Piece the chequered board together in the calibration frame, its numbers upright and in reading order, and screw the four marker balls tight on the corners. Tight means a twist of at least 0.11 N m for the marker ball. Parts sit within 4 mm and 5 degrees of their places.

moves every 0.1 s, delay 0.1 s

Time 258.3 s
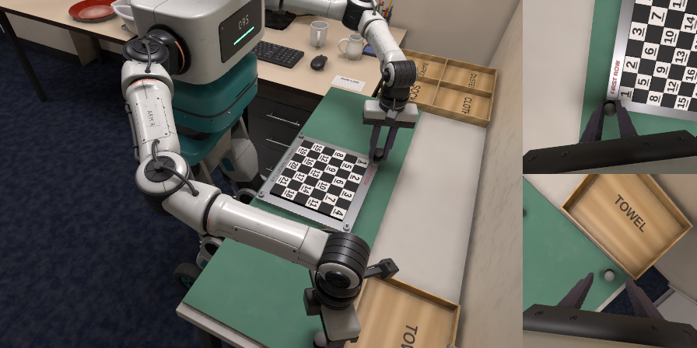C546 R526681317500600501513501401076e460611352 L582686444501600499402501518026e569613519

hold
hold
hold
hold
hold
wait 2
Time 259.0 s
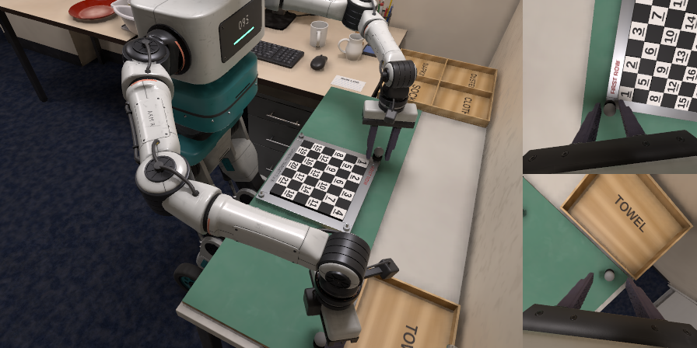C546 R526681317500600501513501401076e460611352 L582686444501600499402502518041e569613519

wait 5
L500500500500500501500
L500500500501500502500
hold
hold
hold
L500500500500500500496
hold
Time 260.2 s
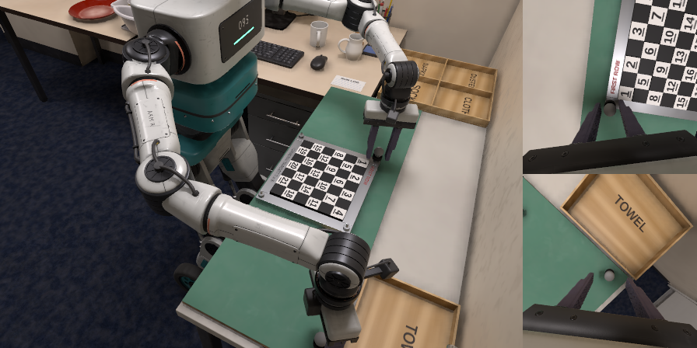C546 R526681317500600501513501401076e460611352 L582686445500600500402500518041e569613518

hold
L500500500500500500496
hold
L500500500500500500496
hold
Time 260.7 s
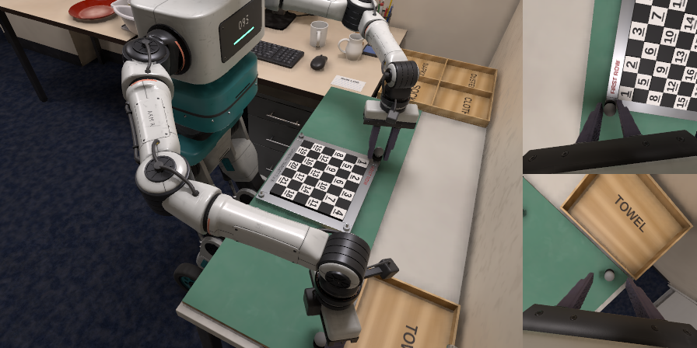C546 R526681317500600501513501401076e460611352 L582686445500600500402500517029e569613518

L500500500500500500496
hold
L501500500500500500496
hold
hold
hold
L500500500
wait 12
L500500500500503500500
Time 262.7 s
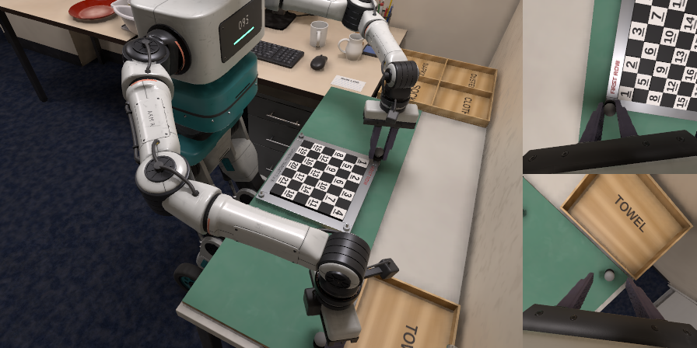C546 R526681317500600501513501401076e460611352 L582686445500600500402500518026e569613518

L500500500500509500500
L500500500500514500500
L500500500500515500500
L500500500500515500500
L500500500500515500500
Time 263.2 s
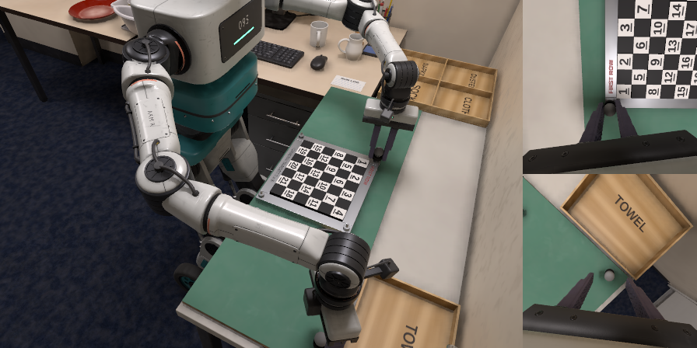C546 R526681317500600501513501401076e460611352 L582686444500600500407500538026e569613518

L500500500500515500500
L500500500500515500500
L500500500500515500500
L500500500500515501500
L500500500500515501500
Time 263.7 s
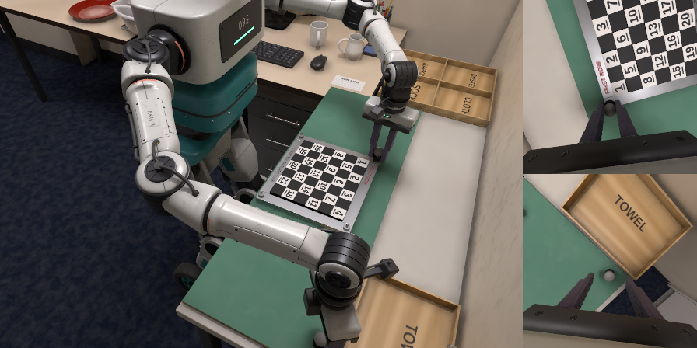C546 R526681317500600501513501401076e460611352 L582686444500600500422500563026e569612518

L500500500500515500500
L500500500500515500500
L500500500500515500500
L500500500500515500500
L500500500500515500500
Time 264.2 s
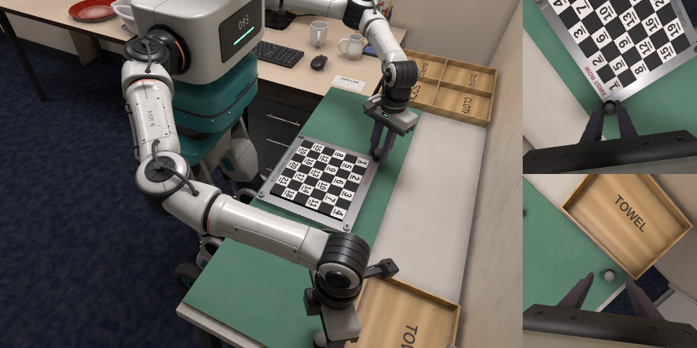C546 R526681317500600501513501401076e460611352 L582686444499600500444499583026e569612518

L500500500500515500500
L500500500500515500500
L500500500500511500500
L500500500500505500500
hold
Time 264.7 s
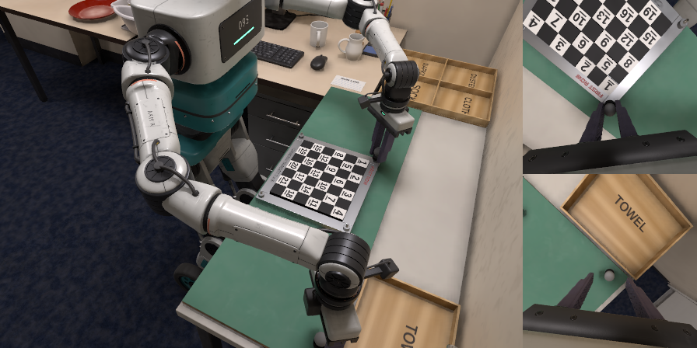C546 R526681317500600501513501401076e460611352 L582686444499600500465499594026e569611518

hold
L500500500500508500500
L500500500500522500500
L500500500500532500500
L500500500500535500500
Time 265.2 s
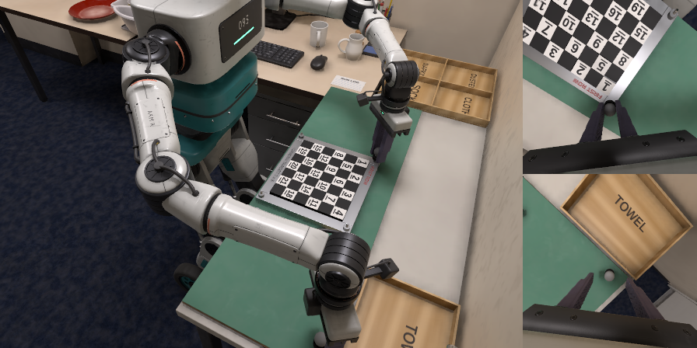C546 R526681317500600501513501401076e460611352 L582686444500600500488499599026e569611518

L500500500500535500500
L500500500500535500500
L500500500500535500500
L501500500500535500500
L501500500500536500500
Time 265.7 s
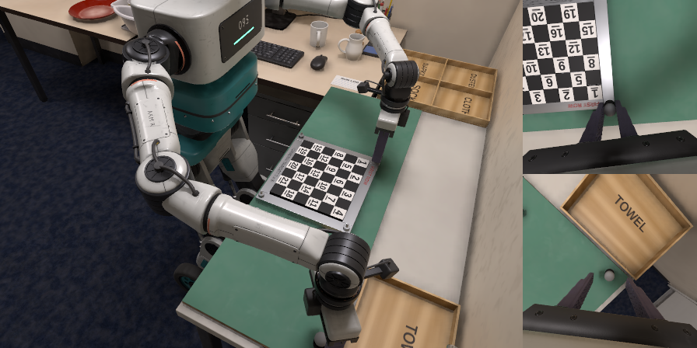C546 R526681317500600501513501401076e460611352 L582686444500600501546500589026e569611518

L501500500500528500500
hold
L500500500500503500500
hold
hold
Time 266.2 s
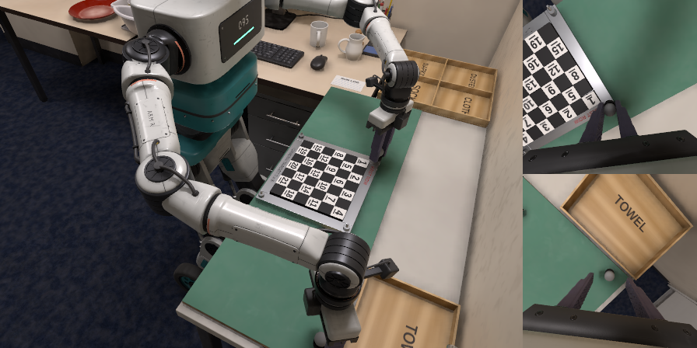C546 R526681317500600501513501401076e460611352 L582686444500600501577499564026e569610518

L500500500500500500515
hold
hold
hold
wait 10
L500500500500493500500
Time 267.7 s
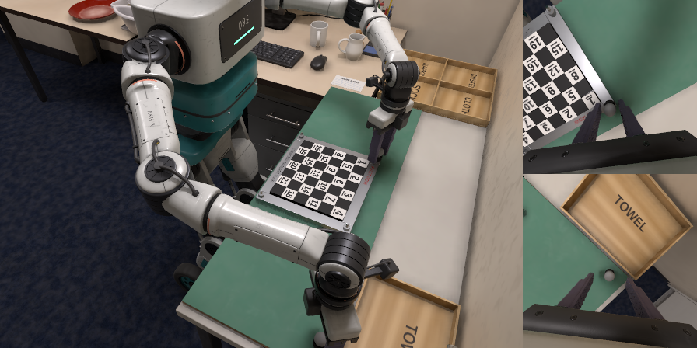C546 R526681317500600501513501401076e460611352 L582686444500600501577499564041e569610518

L500500500500480500500
L500500500500472500500
L500500500500470500500
L500500500500470500500
L500500500500470500500
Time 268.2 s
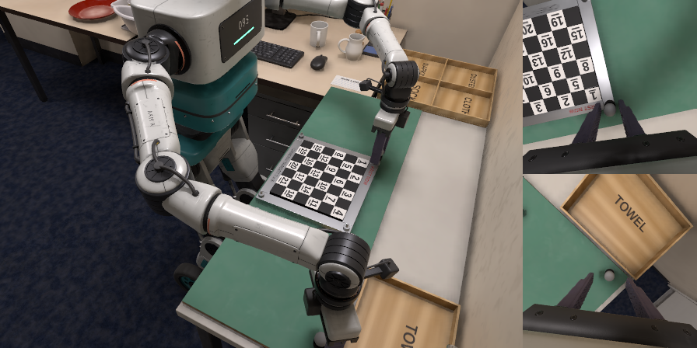C546 R526681317500600501513501401076e460611352 L582686444500600501548499588041e569611518

L500500500500470500500
L500500500500470500500
L500500500500470500500
L500500500500470500500
L500500500500470500500
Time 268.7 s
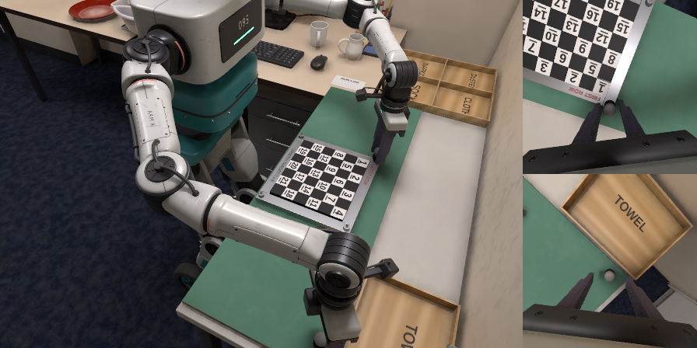C546 R526681317500600501513501401076e460611352 L582686444499600501492499600041e569611518

L500500500500470500500
L500500500500470500500
L500500500500470500500
L500500499500470500500
L500500500500470500500
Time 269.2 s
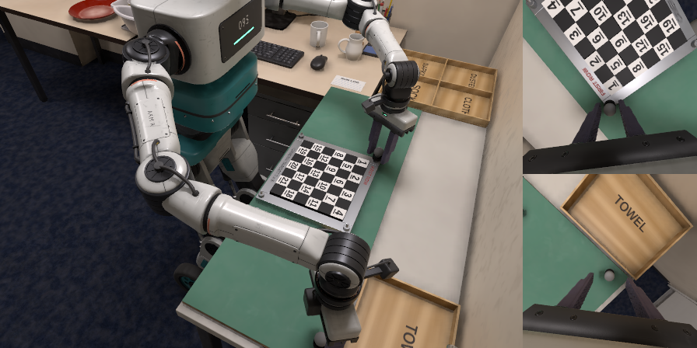C546 R526681317500600501513501401076e460611352 L582686444499600500434499575041e569612518

L500500500500470499500
L500500500500470499500
L500500500500470500500
L500500501499470500500
L500500501499470500500
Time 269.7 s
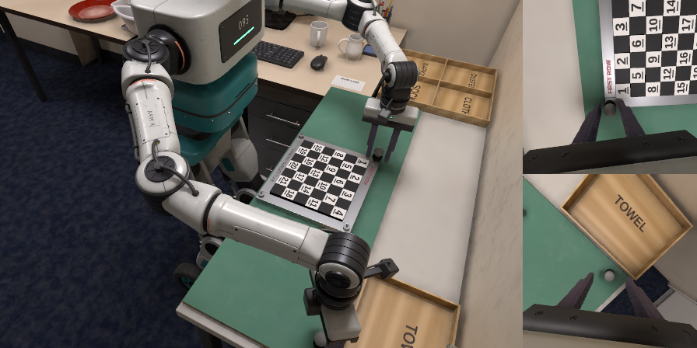C546 R526681317500600501513501401076e460611352 L582686444500600500404500527041e569613519

L500500500500470500500
L500500499500470500500
L500500499500470500500
L500500500500470500500
L500500500500470500500
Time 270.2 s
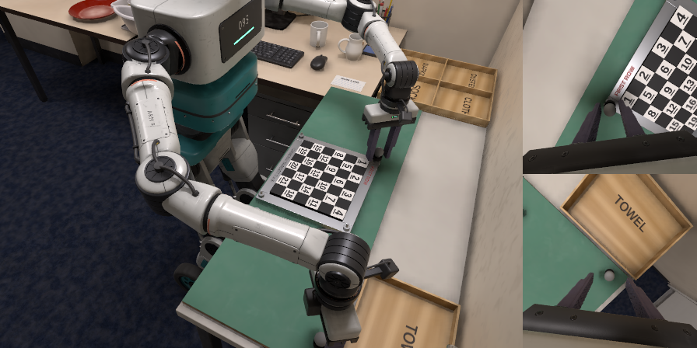C546 R526681317500600501513501401076e460611352 L582686445500600499403500475041e569614518

L500500500500470500500
L500500500500477500500
L500500500500489500500
hold
hold
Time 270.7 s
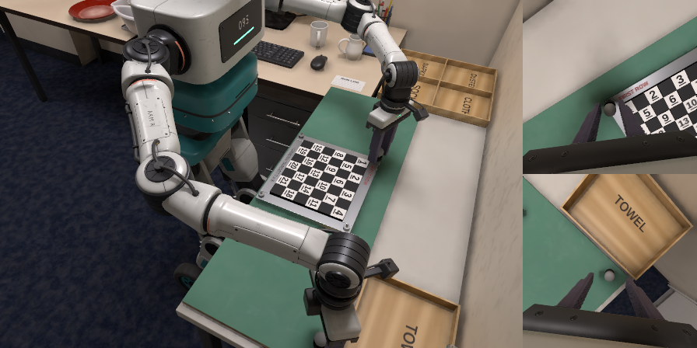C546 R526681317500600501513501401076e460611352 L582686445500600499423500436041e568615518

L499500500
hold
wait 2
L500500501500500500496
hold
L500500500
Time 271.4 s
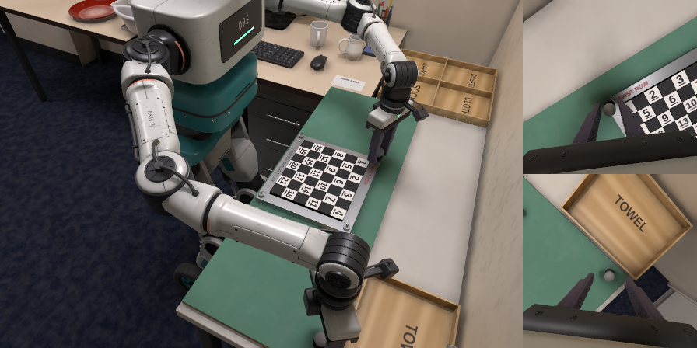C546 R526681317500600501513501401076e460611352 L582686445500600499423500436041e569615519

hold
hold
L500500500500500500496
hold
L500500500500500500496
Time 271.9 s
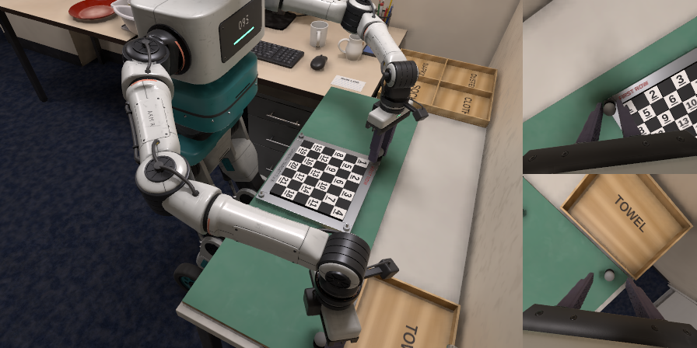C546 R526681317500600501513501401076e460611352 L582686445500600499423500436033e569615518

hold
L500500500500500500496
hold
L500500500500500500496
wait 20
L500500500500509500500
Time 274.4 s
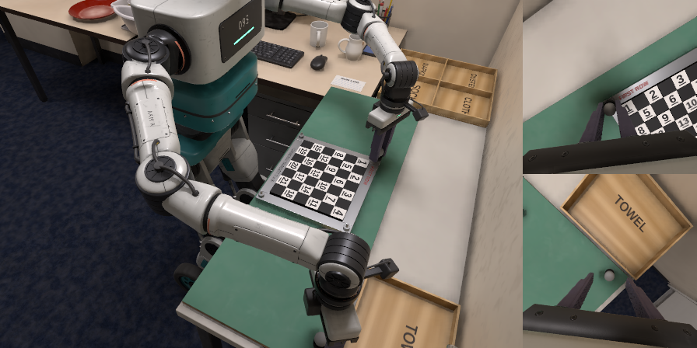C546 R526681317500600501513501401076e460611352 L582686445500600499423500436026e569615519

L500500500500525500500
L500500500500535500500
L500500500500538500500
L500500500500539500500
L500500500500539500500
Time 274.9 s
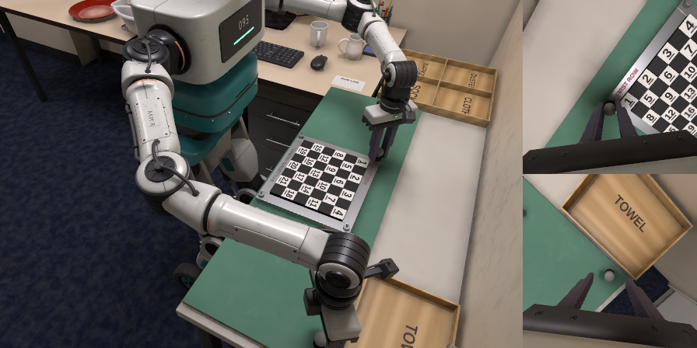C546 R526681317500600501513501401076e460611352 L582686445500600499403500478026e569614519

L500500500500539500500
L500500499500539500500
L500500499500539500500
L500500499500539500500
L500500500500539500500
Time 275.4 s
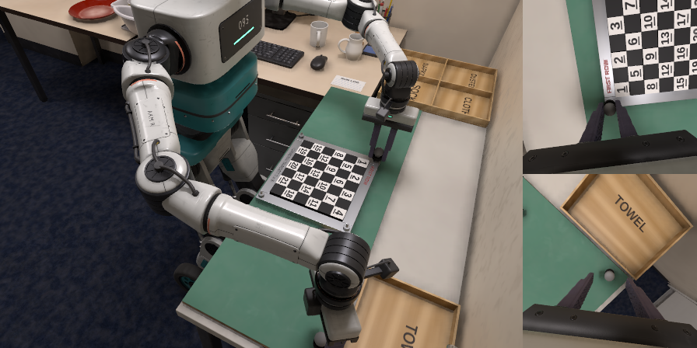C546 R526680317500600501513501401076e460611352 L582686445499600500417500556026e569613519

L500500500500539500500
L500500500500539500500
L500500499500539500500
L500500499500539500500
L500500499500539500500
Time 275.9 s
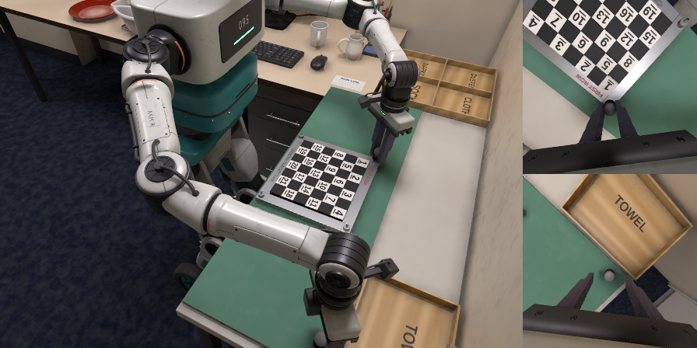C546 R526680317500600501513501401076e460611352 L582686444499600500478500598026e569612519

L500500500500539500500
L500500500500539500500
L500500500500539500500
L500500500500539500500
L500500500500539500500
